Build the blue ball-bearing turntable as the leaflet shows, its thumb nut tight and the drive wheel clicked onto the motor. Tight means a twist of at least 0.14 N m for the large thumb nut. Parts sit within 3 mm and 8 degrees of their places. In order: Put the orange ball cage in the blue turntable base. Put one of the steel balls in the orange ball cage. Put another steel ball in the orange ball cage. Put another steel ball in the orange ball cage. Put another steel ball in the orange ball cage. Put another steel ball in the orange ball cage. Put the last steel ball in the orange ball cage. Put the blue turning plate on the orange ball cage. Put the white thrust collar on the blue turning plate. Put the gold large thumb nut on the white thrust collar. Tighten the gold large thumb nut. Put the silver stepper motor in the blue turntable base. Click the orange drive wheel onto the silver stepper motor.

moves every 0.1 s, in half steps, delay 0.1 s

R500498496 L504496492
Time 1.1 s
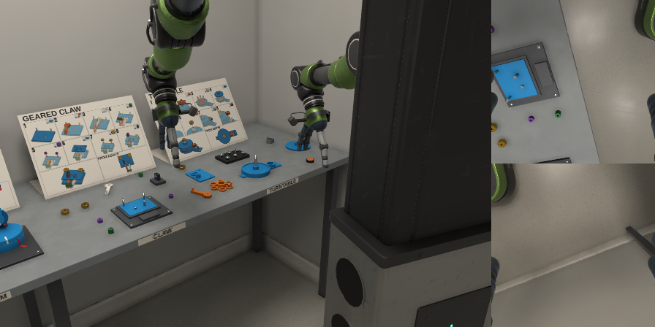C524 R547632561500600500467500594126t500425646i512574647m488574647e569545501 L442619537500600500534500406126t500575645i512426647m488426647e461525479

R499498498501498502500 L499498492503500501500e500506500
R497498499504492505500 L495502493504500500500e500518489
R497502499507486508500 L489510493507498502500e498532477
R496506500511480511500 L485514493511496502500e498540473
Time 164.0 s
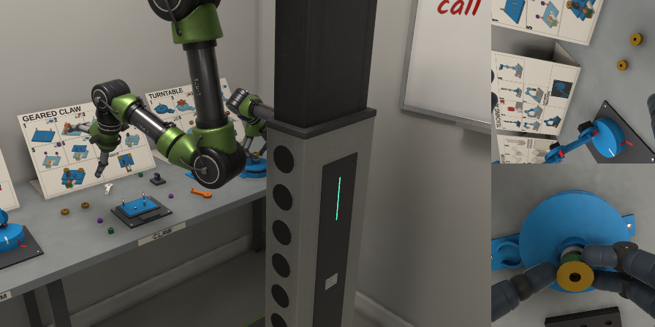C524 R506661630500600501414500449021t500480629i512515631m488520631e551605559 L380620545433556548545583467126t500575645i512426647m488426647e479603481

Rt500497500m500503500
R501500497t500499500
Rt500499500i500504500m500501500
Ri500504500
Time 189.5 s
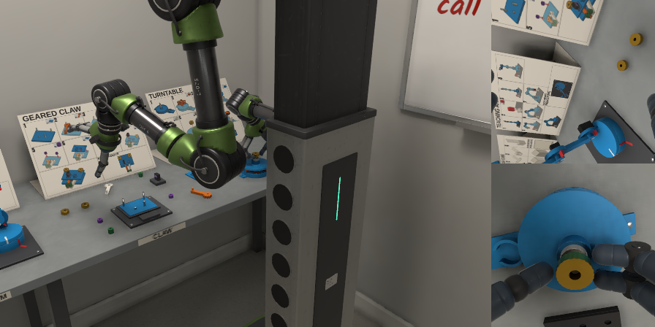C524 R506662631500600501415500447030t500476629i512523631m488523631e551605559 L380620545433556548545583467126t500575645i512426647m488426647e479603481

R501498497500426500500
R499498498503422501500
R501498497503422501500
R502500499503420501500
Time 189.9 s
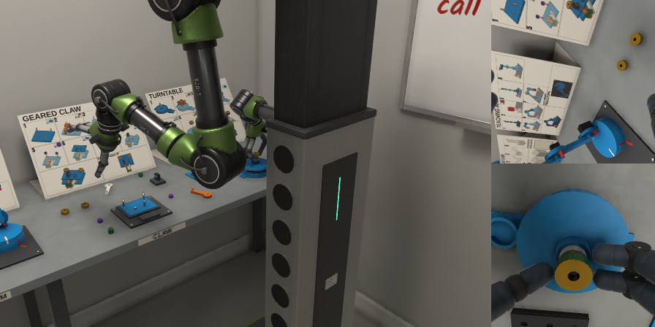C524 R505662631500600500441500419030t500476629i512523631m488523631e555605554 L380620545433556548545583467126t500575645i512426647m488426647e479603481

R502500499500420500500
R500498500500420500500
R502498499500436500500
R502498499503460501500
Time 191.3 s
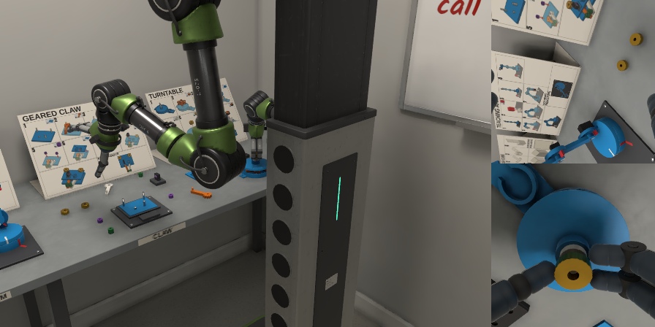C524 R505662631499600501502501400023t500479630i512519631m488519631e561603546 L380620545433556548545583467126t500575645i512426647m488426647e479603481

Ri500495500m500495500
Ri500498500m500500499
Rt500504499i500499499m500499499
Rt500506498i500498498m500497498
Rt500507497
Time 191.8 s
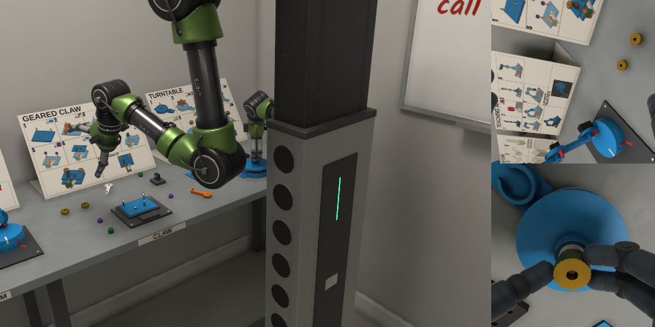C524 R505662631499600501502501400022t500478630i512516631m488517631e561603546 L380620545433556548545583467126t500575645i512426647m488426647e479603481

Rt500504498
Ri500498499
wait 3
R501500497500514500500
R501500497500538500500
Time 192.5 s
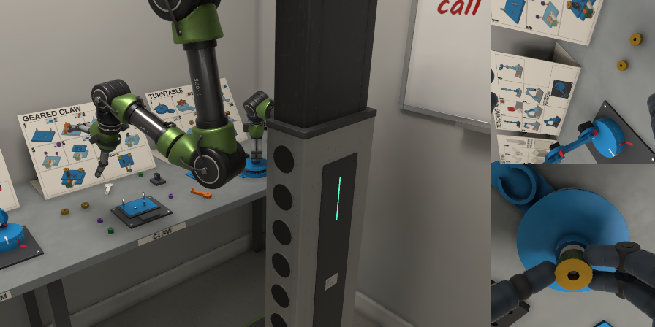C524 R505662631499600500502500400020t500480629i512516630m488517631e561603546 L380620545433556548545583467126t500575645i512426647m488426647e479603481

R501500497500562500500
R502500499500574500500
R502498499500578500500
R502498499500580500500
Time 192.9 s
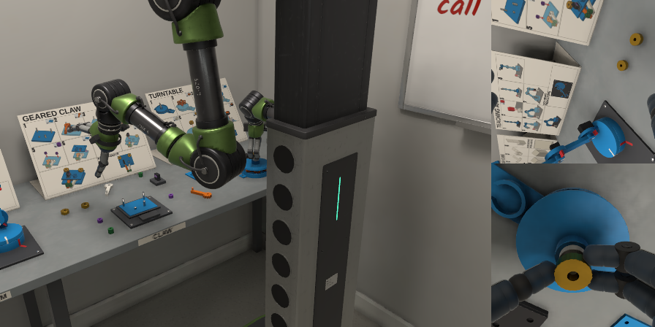C524 R505662631499600500473500404020t500480629i512516630m488517630e559604550 L380620545433556548545583467126t500575645i512426647m488426647e479603481

R502498499500580500500
R502500499500580500500
R502498499500580500500
R502498499500566500500t500504498
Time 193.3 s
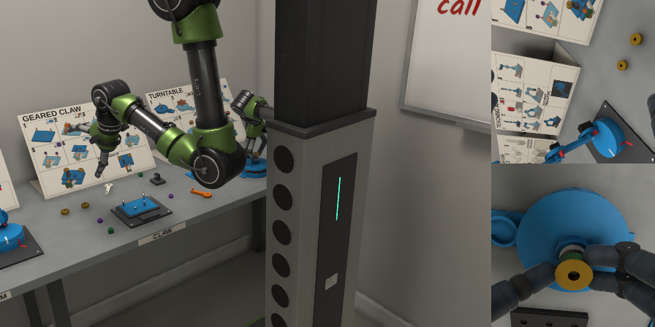C524 R505662631499600501433500426020t500480629i512516630m488517631e554605555 L380620545433556548545583467126t500575645i512426647m488426647e479603481

R502498499
hold
Rt500503499
hold
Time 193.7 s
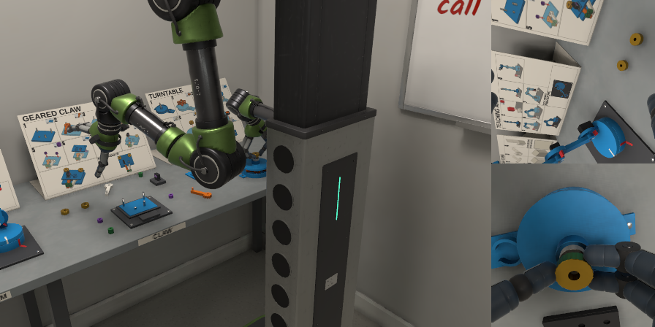C524 R505662631499600501415500448020t500480629i512517630m488517631e551605559 L380620545433556548545583467126t500575645i512426647m488426647e479603481

hold
Ri500498499m500498499
Rt500501500i500499500m500499500
Rt500499500i500501500m500501500
Rt500498500i500502500m500502500
Rt500496500i500503500m500503500
Ri500503500m500503500
Rt500499500
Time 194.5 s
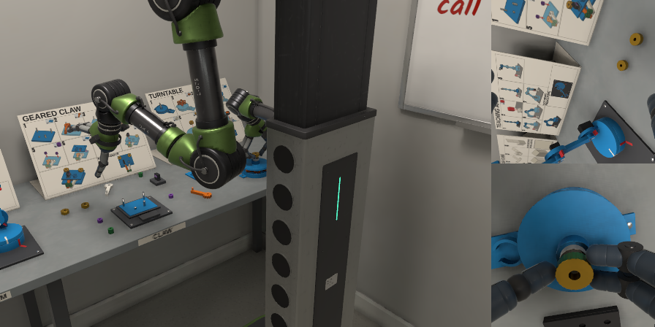C524 R506662631499600501415500448024t500478629i512519630m488519631e551605559 L380620545433556548545583467126t500575645i512426647m488426647e479603481

Ri500503500m500503500
hold
Ri500502500
hold
Rt500499500
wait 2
R501500497500486500500
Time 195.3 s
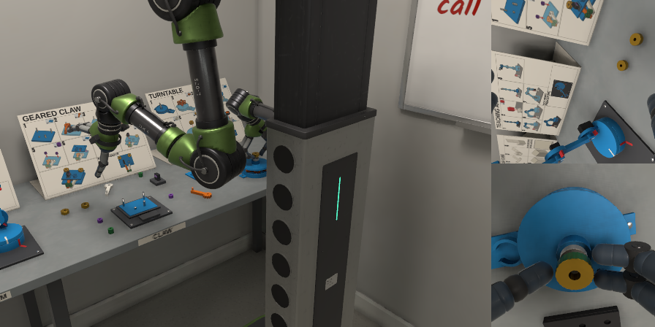C524 R506662631499600501415500448030t500476629i512523631m488523631e551605559 L380620545433556548545583467126t500575645i512426647m488426647e479603481

R501500497500462500500
R501500497500438500500
R501498497500426500500
R499498498503422501500
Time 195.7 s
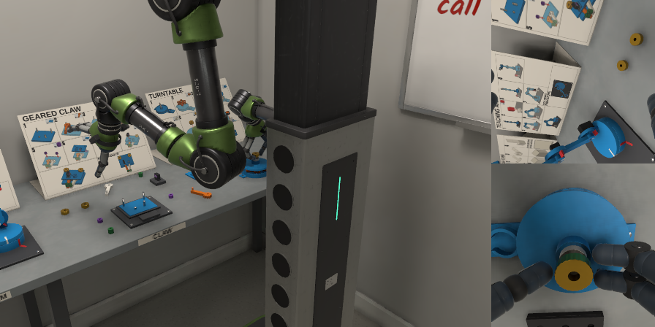C524 R505662631499600500429500430031t500476629i512523631m488523631e553605557 L380620545433556548545583467126t500575645i512426647m488426647e479603481

R500498500503422501500
R502500499503420501500
R502498499500420500500
R501498497500420500500
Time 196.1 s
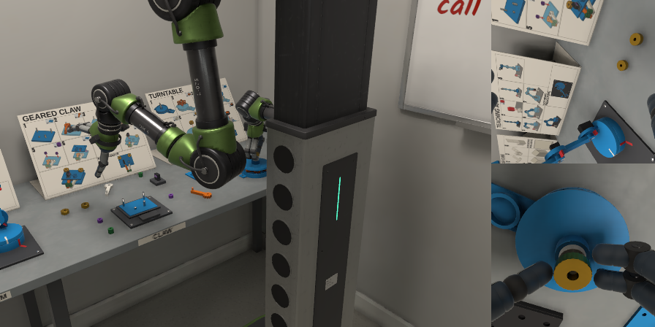C524 R505662631499600500468500405031t500476629i512523631m488523631e558604551 L380620545433556548545583467126t500575645i512426647m488426647e479603481

R502498499501436502500
R502498499503460501500
hold
hold
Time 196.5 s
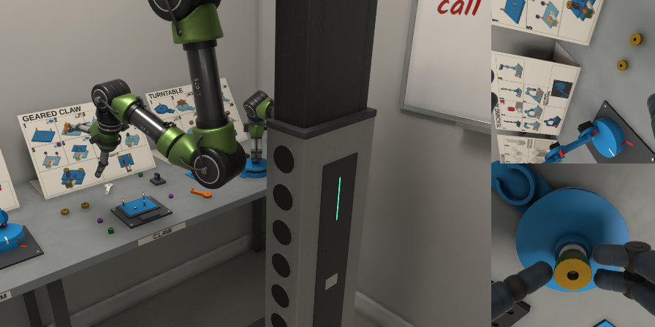C524 R505662631499600500501500400031t500476629i512523631m488523631e561603546 L380620545433556548545583467126t500575645i512426647m488426647e479603481

hold
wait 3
R502500499t500505500i500495500m500494499
hold
Rt500505500i500495500
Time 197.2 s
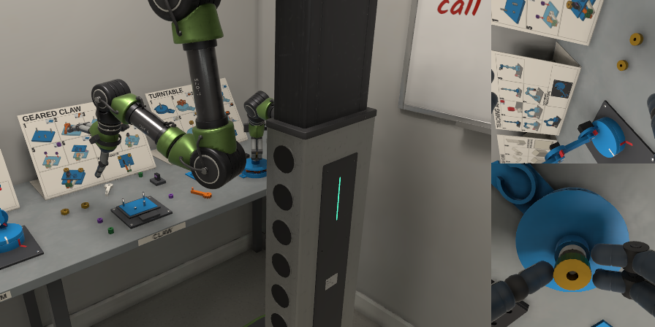C524 R505662631499600500502500400026t500478629i512521631m488521631e561603546 L380620545433556548545583467126t500575645i512426647m488426647e479603481

Rt500499500i500495500m500495500
Ri500495500m500495500
Ri500495500m500501500
Rt500503499i500499499m500499499
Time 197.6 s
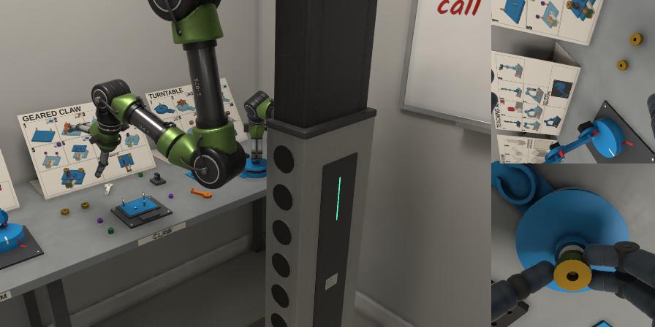C524 R505662631499600500502500400022t500477630i512516631m488516631e561603546 L380620545433556548545583467126t500575645i512426647m488426647e479603481

Rt500506498i500499499m500498499
Ri500499498
Rt500505498
Rm500497499
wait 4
R501498497500514500500
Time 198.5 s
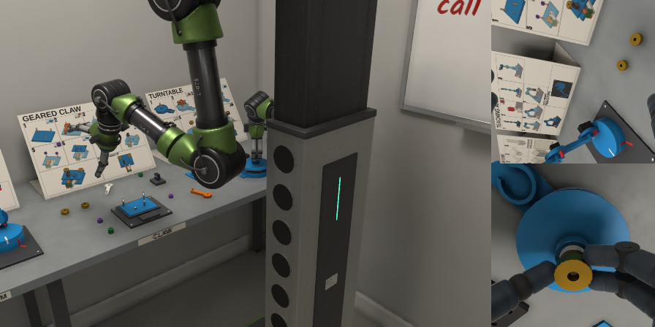C524 R505662631499600500502500400020t500480629i512516630m488517631e561603546 L380620545433556548545583467126t500575645i512426647m488426647e479603481

R501498497500538500500
R501498497500562500500
R500498500500574500500
R500498500500580500500
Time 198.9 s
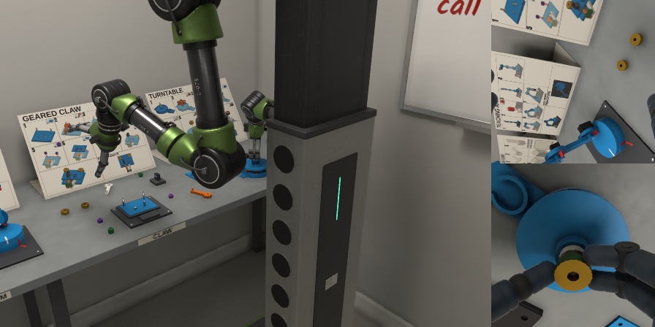C524 R505662631499600500479500402020t500480629i512516630m488517631e560604548 L380620545433556548545583467126t500575645i512426647m488426647e479603481

R500498500500580500500
R499498498500580500500
R500498500500578500500t500505498i500497499
R500498500500580500500m500496498
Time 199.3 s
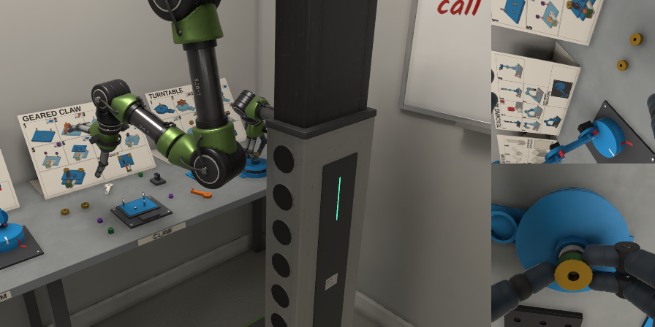C524 R505662631499600501438500422020t500480629i512516630m488517631e556604554 L380620545433556548545583467126t500575645i512426647m488426647e479603481

R500498500500566500500t500506497i500496498
hold
R502498499499518498500
hold
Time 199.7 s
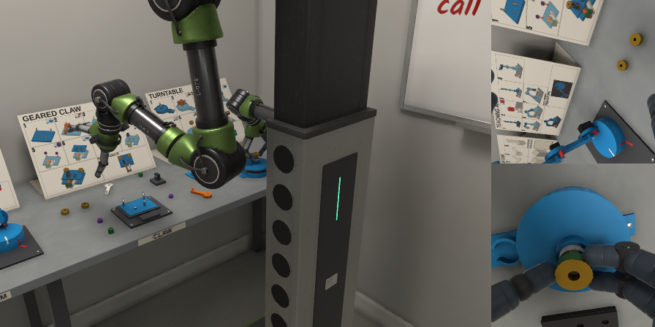C524 R505662631499600502415500447019t500480629i512516630m488517630e551605558 L380620545433556548545583467126t500575645i512426647m488426647e479603481

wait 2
Rt500503499i500498499m500497499
Rt500501500i500499500m500499500
Rt500499500i500501500m500501500
Rt500498500i500502500m500502500
Rt500497500i500503500m500503500
Rt500497500i500503500m500503500
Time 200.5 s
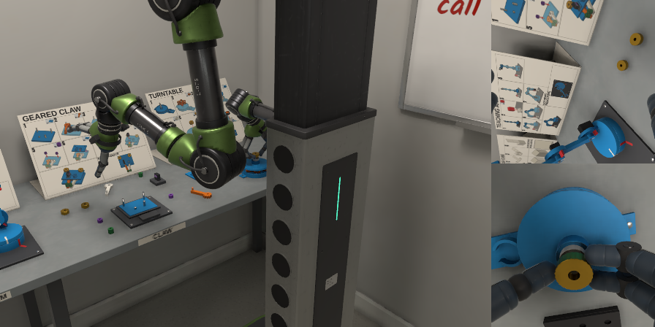C524 R505662631500600501414500449022t500479629i512518631m488518631e551605559 L380620545433556548545583467126t500575645i512426647m488426647e479603481

R501500497
Rt500499500i500503500m500503500
Ri500503500
hold
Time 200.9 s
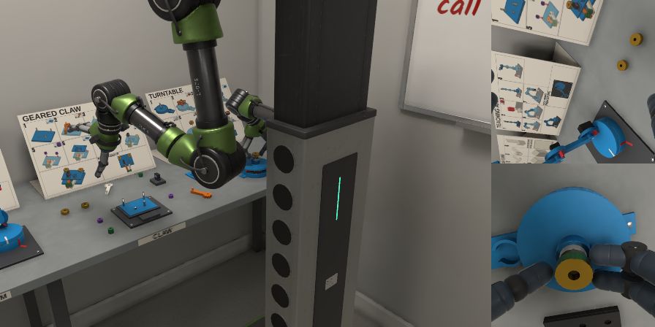C524 R505662631500600501414500449029t500476629i512521631m488522631e551605559 L380620545433556548545583467126t500575645i512426647m488426647e479603481

hold
hold
R502500499500486500500
R502500499500462500500
R502498499500438500500
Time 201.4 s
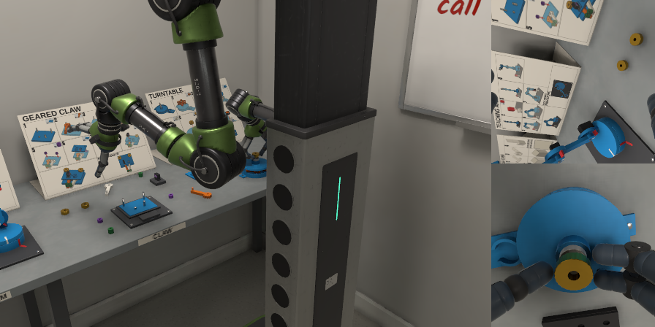C524 R505662631500600501416500445030t500476629i512523631m488523631e551605559 L380620545433556548545583467126t500575645i512426647m488426647e479603481

R501498497501426502500
R501498497503422501500
R501500497503422501500
R502500499502420499500
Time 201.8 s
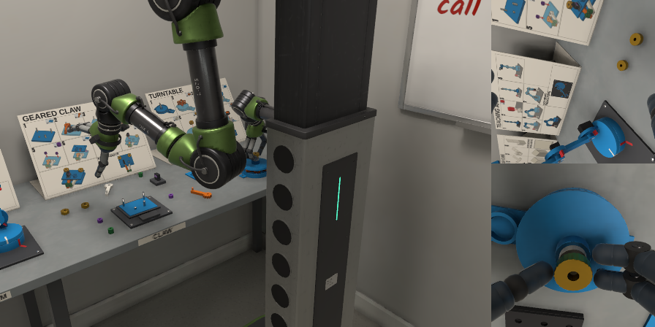C524 R505662631499600501446500416030t500476629i512523631m488523631e556605554 L380620545433556548545583467126t500575645i512426647m488426647e479603481

R502498499500420500500
R502498499501420502500
R502498499501436502500
R502498499503460501500
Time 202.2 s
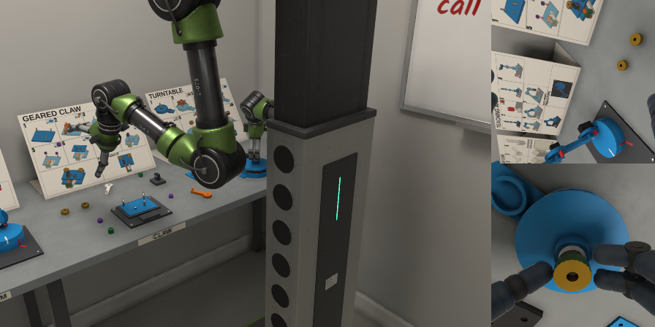C524 R505662631499600500490500401030t500476629i512523631m488523631e560604548 L380620545433556548545583467126t500575645i512426647m488426647e479603481

R502498499
hold
hold
R500500500
hold
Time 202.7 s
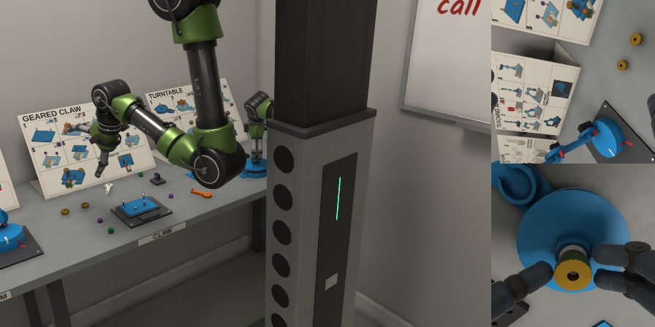C524 R505662631499600501502501400030t500476629i512523631m488523631e561603546 L380620545433556548545583467126t500575645i512426647m488426647e479603481

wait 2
Rt500504500i500496500m500495500
Rt500505500i500495500
Rt500505500i500495500m500495500
Rt500500499i500495500m500494500
Rt500499500i500495500m500494500
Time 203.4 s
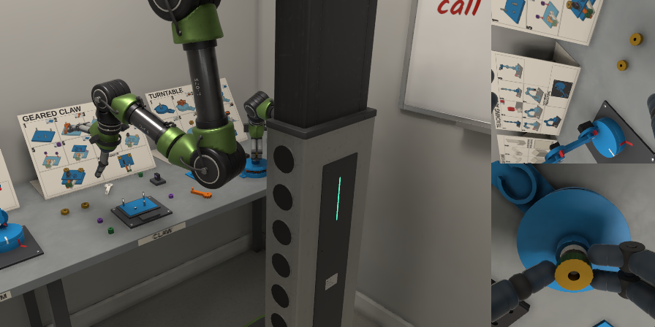C524 R505662631499600501502501400022t500479630i512519631m488519631e561603546 L380620545433556548545583467126t500575645i512426647m488426647e479603481

Rt500501499i500500499m500499499
Rt500504499i500499499m500499498
Rt500507497i500498498m500497497
Rt500507497i500496498m500496498
hold
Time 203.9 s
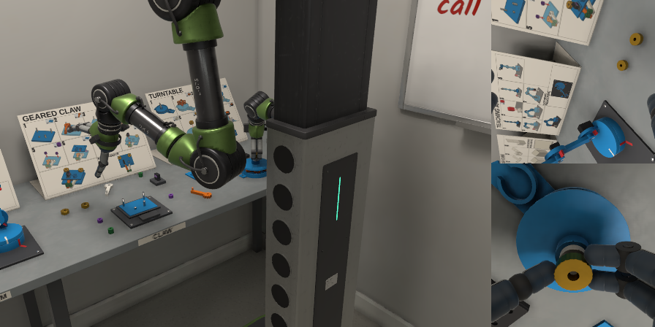C524 R505662631499600501502501400020t500480629i512517630m488517631e561603546 L380620545433556548545583467126t500575645i512426647m488426647e479603481

hold
hold
R501498497
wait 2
R501498497500514500500t500504499i500498500m500497499
R501498497500538500500
R501498497500562500500t500504498i500498499
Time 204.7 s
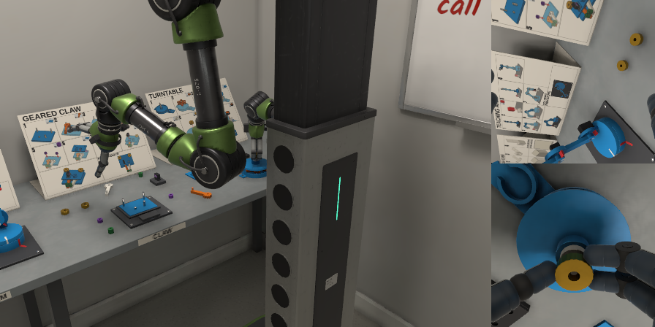C524 R505662631499600501501501400019t500480629i512516630m488517631e561603546 L380620545433556548545583467126t500575645i512426647m488426647e479603481

R502498499500574500500
R502498499500580500500t500505497
R502498499500580500500t500506497i500497499m500496498
R502498499500580500500
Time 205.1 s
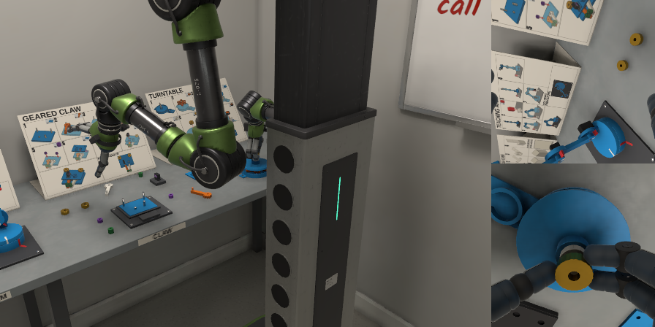C524 R505662631499600501462500407020t500480629i512517630m488517631e558604551 L380620545433556548545583467126t500575645i512426647m488426647e479603481

R502498499500580500500
R502498499500580500500
R502498499500564500500i500496498m500495498
R502498499499540498500t500504498i500497498m500496498
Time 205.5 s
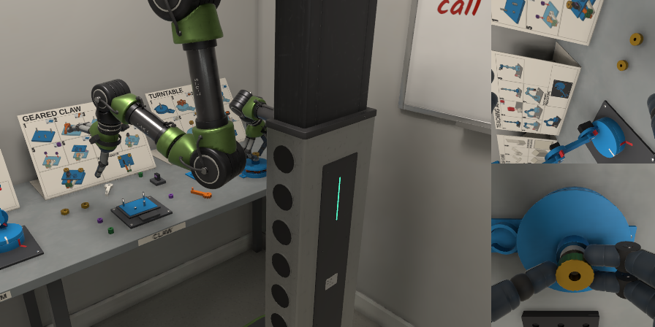C524 R506662631499600502424500435019t500481629i512517630m488518631e553605557 L380620545433556548545583467126t500575645i512426647m488426647e479603481

hold
Ri500497499
Rt500503499
hold
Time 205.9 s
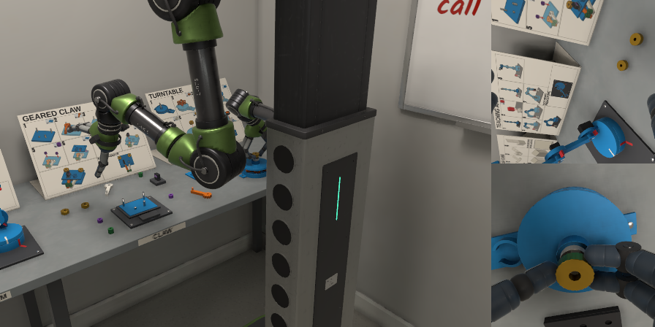C524 R506662631500600501414500449020t500481629i512517630m488518631e551605559 L380620545433556548545583467126t500575645i512426647m488426647e479603481

Ri500498499m500497499
Rt500501500i500499500m500499500
Rt500499500i500501500m500501500
Rt500498500i500502500m500502500
Rt500497500i500503500m500503500
Rt500497500i500503500m500503500
Ri500503500
Ri500503500m500502500
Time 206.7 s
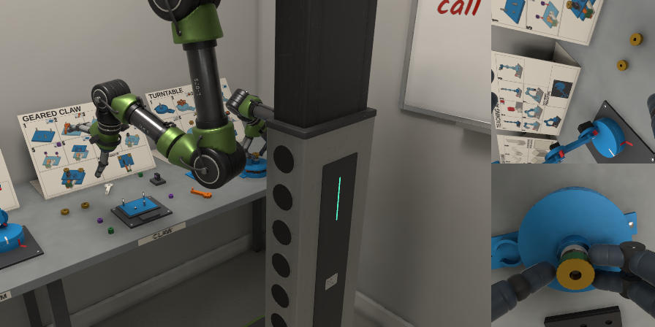C524 R506662631500600501414501449026t500477630i512520631m488521631e551605559 L380620545433556548545583467126t500575645i512426647m488426647e479603481

R501500497
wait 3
R502498499500496500500m500500499
R500498500500474500500
R499498498500450500500
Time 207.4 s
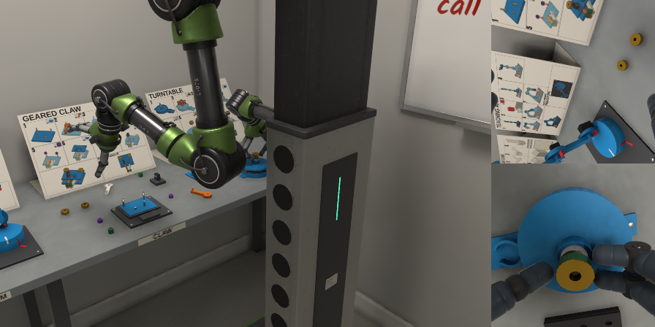C524 R506662631500600501414500448030t500476630i512523631m488523631e551605559 L380620545433556548545583467126t500575645i512426647m488426647e479603481

R501500497500430500500
R501498497501424502500
R503500497503422501500
R501498497503420501500
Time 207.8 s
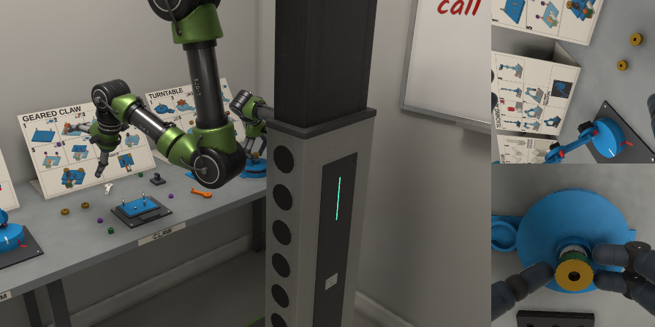C524 R506662631500600500437500423030t500476630i512523631m488523630e555605555 L380620545433556548545583467126t500575645i512426647m488426647e479603481

R501500497502420499500
R502498499500420500500
R500498500501426502500
R500498500501448502500
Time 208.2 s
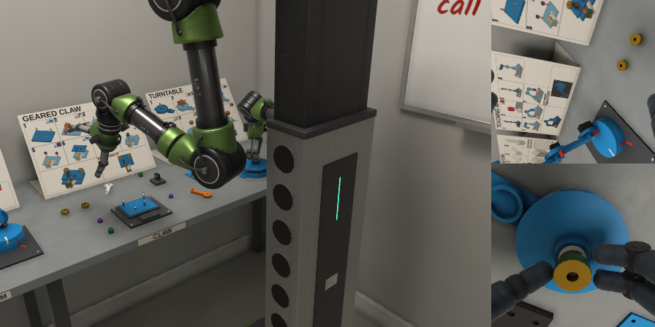C524 R505662631500600500478500402030t500476630i512523631m488523630e560604549 L380620545433556548545583467126t500575645i512426647m488426647e479603481

R499498498503472501500
hold
hold
R502500499
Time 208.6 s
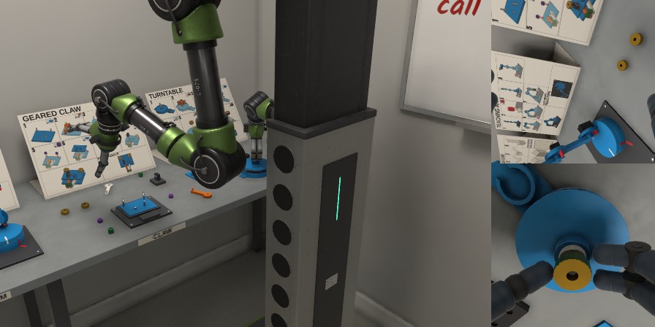C524 R505662631499600501502501400030t500476630i512523631m488523630e561603546 L380620545433556548545583467126t500575645i512426647m488426647e479603481

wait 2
Rt500505500i500495500m500495500
hold
Rt500505500i500495500m500495500
Rt500499500i500495500m500495501
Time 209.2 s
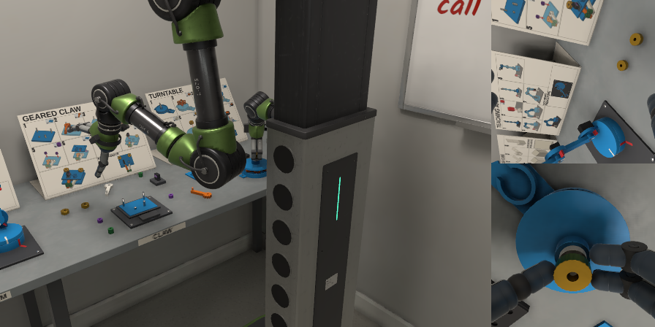C524 R505662631499600501502501400024t500479630i512520631m488519630e561603546 L380620545433556548545583467126t500575645i512426647m488426647e479603481

Ri500495500m500498500
Rt500499499i500495500m500501500
Rt500504498i500499499m500499499
Rt500506497i500499498m500497498
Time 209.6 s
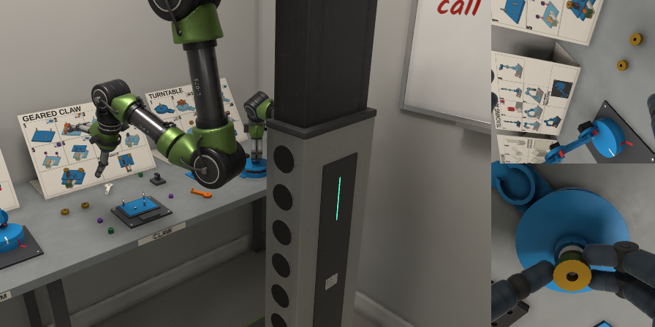C524 R505662631499600501501501400022t500478630i512515631m488518631e561603546 L380620545433556548545583467126t500575645i512426647m488426647e479603481

Rt500506498m500497499
Rt500504499i500499499
Rt500504498i500498499
Rt500505498m500497499
hold
Ri500497499
Rm500496499
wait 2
R501498497500514500500
R501498497500538500500t500506497
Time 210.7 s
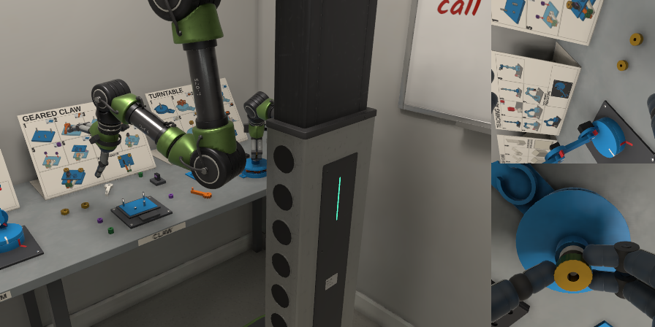C524 R505662631499600501501501400020t500480629i512516630m488517631e561603546 L380620545433556548545583467126t500575645i512426647m488426647e479603481

R502498499500562500500m500496498
R502498499500574500500i500497498
R500498500500580500500
R500498500500580500500
